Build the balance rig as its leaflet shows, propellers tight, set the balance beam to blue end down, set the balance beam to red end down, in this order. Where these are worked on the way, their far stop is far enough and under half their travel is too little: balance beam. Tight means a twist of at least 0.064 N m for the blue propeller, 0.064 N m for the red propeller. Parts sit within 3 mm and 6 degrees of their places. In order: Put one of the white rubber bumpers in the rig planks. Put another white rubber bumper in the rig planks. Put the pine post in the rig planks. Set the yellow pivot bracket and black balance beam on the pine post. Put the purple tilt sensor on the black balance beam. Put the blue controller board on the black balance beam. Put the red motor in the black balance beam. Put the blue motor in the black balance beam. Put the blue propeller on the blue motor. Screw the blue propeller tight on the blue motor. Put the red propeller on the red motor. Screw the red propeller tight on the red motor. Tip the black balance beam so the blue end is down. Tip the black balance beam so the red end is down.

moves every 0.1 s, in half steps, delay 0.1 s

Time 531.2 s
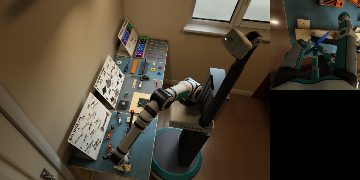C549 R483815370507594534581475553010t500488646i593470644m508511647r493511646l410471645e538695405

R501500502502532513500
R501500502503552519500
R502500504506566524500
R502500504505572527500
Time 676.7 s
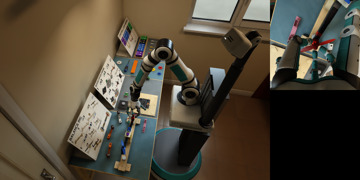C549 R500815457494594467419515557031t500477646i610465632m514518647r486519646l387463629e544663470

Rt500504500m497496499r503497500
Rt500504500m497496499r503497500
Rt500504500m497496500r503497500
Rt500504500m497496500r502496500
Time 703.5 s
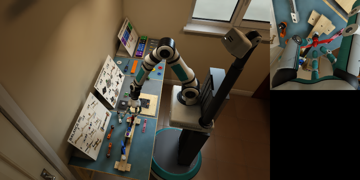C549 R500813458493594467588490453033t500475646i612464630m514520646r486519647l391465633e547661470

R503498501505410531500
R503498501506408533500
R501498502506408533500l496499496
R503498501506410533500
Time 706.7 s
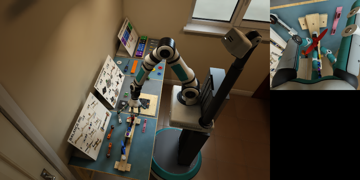C549 R500813458493594467534471410033t500475646i612464630m514520646r486519647l390465632e547661470

R501508497
R502508499
R502508499
R502506499
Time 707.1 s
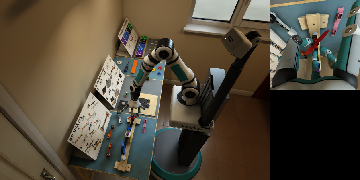C549 R500815457493594467534471411033t500475646i612464630m514520646r486519647l390465632e545662470

R500502500
hold
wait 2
Rt500502500m498498500r502497500
Rt500504500m497496500r503496500
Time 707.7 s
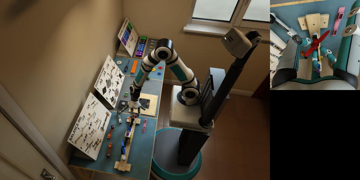C549 R500816457493594467534471411033t500475646i612464630m514520646r486519647l390465632e544663470

Rr503496500
Rt500504500m497496500r504495499
Rt500504500m497496500r504495499
Rt500504500m497496500
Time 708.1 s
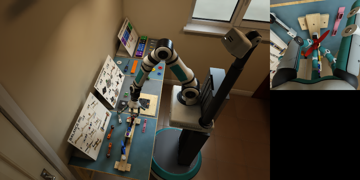C549 R500816457493594467534471411023t500480646i612464630m511516647r489516647l390465632e544663470

Rt500504501m497496500r503495500
Rt500504501m497496500
Rt500505500m497496500r503495500
Rt500506500m497495500r503494500
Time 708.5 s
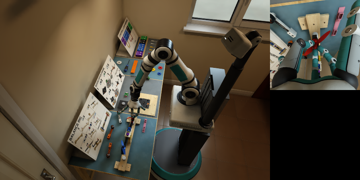C549 R500815457493594467534471411014t500485647i612464630m508512647r492512647l390465632e544663470

Rt500502499m499498499r501497499
Rt500506496i500500499m496495496r503494496l498499498
Rt500511493i497501502m494491493r506491493l501500501
Rt500514492i494502505m492489492r507488492l504501503
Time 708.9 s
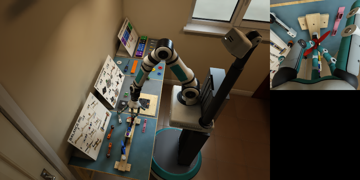C549 R500815457493594467534471411011t500486647i610464632m507511647r493511648l391465633e544663470

Rt500513492i494502505r507489492l506502505
Ri496501503m493490493l506502505
Ri498501502l506502505
Rt500510494i499500501m494491494r505490494l504501503
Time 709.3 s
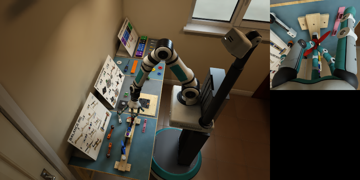C549 R500816457493594467534471411009t500487646i601467639m507510647r494511647l396466637e544663470

Rt500511493m493491493r506490493
Rt500512493i499500500m493490493r506489493l501500501
R501498502
hold
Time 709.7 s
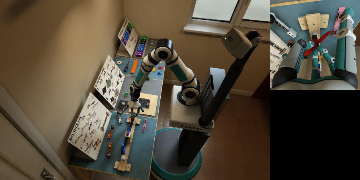C549 R500816457493594467534471411009t500487646i598468641m507510646r493511647l400467640e544663470

R503500501
R503502501499510498500
R503502501498528492500
R503500501497550481500
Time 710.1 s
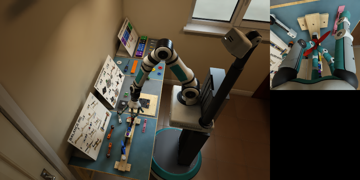C549 R500816457493594467528470409009t500487646i595469643m507510646r494511647l400467640e544663470

R503500501495570473500
R503502501494582471500
R503502501494586471500
R503502501494588470500
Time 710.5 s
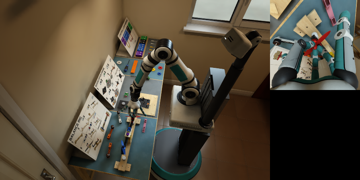C549 R500816457493594467472467410009t500487646i595469643m507510646r494511646l400467640e544663470

R503502501494588470500
R503502501495588469500
R504502500495586469500
R504502500494586470500
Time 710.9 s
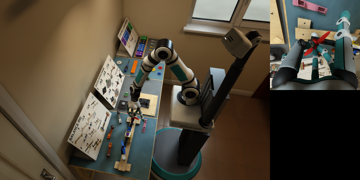C549 R500816457493594468416477451009t500487646i595469643m507510646r494511646l400467640e544663469

R504502500494588470500
R505502502494588470500
R504502503494586470500
R504502500493586468500
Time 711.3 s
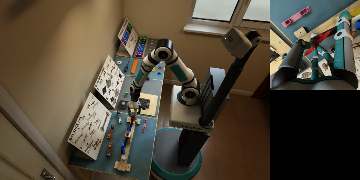C549 R500816457493594468401498515009t500487646i595469643m507510646r494511646l400467640e544663469

R504502500493588468500
R504502500494588470500
R504502500494586470500
R504502500494586470500
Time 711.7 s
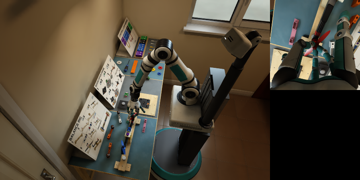C549 R500816457494594467433520572009t500487646i595469643m507510646r494511646l400467640e544663470

R504502500494588470500
R504500498494588470500
R504500498494586470500
R504500498494586470500
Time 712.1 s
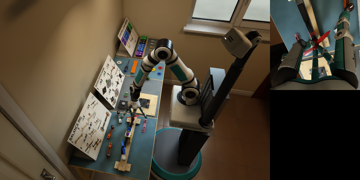C549 R500816457493594467497533594009t500487646i595469643m507510646r494511646l400467640e544663470

R504500500494586470500
R503500501494588470500
R502502499494588470500
R502502499494586470500
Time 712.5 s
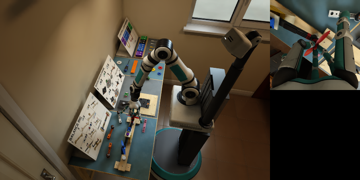C549 R500816457493594467563530572009t500487646i595469643m507510646r494511646l400467640e544663470

R502502499494586470500
R502502499494586470500
R503502501494586470500
R502502499494586470500
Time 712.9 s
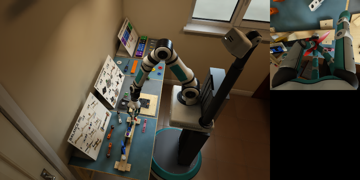C549 R500816457493594466598512515009t500487646i595469643m507510646r494511646l400467640e544664470

R502502499494586470500
R502502499494580471500
R502500499497568477500
R502500499497554481500
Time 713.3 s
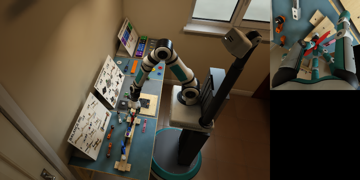C549 R500816457493594466589490455009t500487646i595469643m507510646r494511646l400467640e543664470

R502502499497540486500
R502502499498524492500
hold
hold
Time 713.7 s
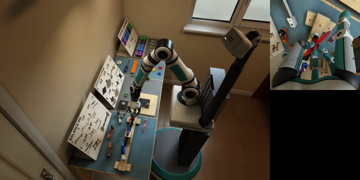C549 R500816457493594467573482434009t500487646i595469643m507510646r494511646l400467640e544663470

R503500501500500500500t500509495i504499498m494493495r503492496
R503498501t500503499i501500499m498497499r501497499
Rt500499500i499500500m501500500r500501500
Ri499500501m501500500
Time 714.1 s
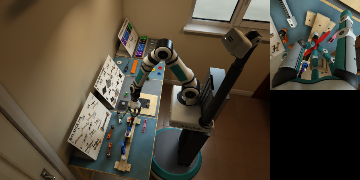C549 R500816457493594467572482434010t500486647i596469643m507510647r493511647l400467640e544663470

Rt500499499m501501499r500501499
R501498502r499501499
R502494504t500497500i502499499m502503500r497503500l498499498
R505490504t500493500i508498495m505507500r494506500l494498496
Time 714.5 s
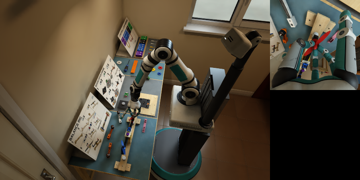C549 R500816457493594467573482434014t500485646i596469643m508512646r493513646l400467640e544663470

R505488504t500491500i508497494m506508500r493508500l492498494
R503488505i512496491r495506500l491497492
R503490505l493498494
R503490505500496500500i507498494r499501501
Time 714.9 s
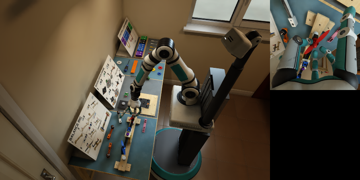C549 R500814458493594467573482434032t500476646i603466637m514519646r486520646l392465634e546662470

R502494504501482506500
R501496502503462514500i504499497l496499496
R503498501505440522500
R503500501505424527500
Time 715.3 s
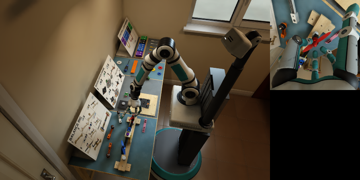C549 R500813458493594467586489451034t500475646i606466635m514520646r486520647l391465633e547661470

R503500501506416529500
R501500502506414530500i504499496
R501498502505414531500
R504498503505416531500
